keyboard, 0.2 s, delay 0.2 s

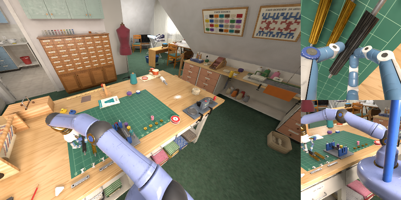R -455 670 421, 15 98 9, -84 18 -51, 14, tips 0 -21 146, 6 11 142, -6 11 142. Camera 750, 0 60 80, 100 0 0

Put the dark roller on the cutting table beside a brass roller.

> a3 f17 x14
